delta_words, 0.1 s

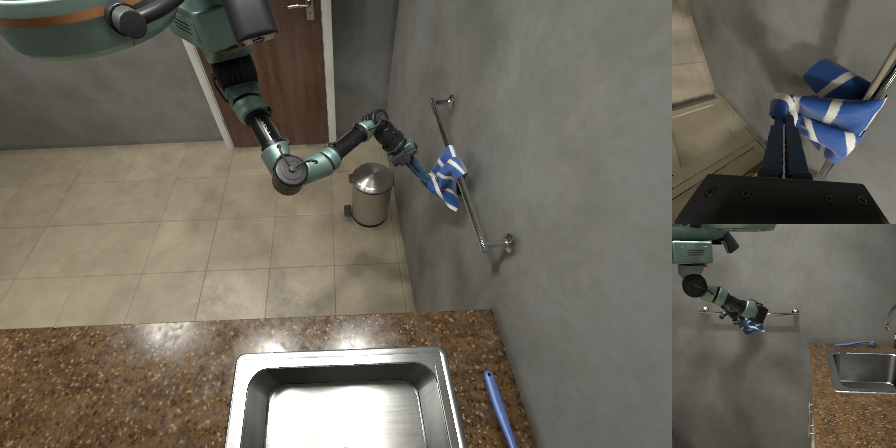R 259 721 670, 68 68 -26, 71 -71 1, 2. Camera 1726, -3 82 57, 100 3 0

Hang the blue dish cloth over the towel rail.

R right 4 down 4 tipaway 0 close 2
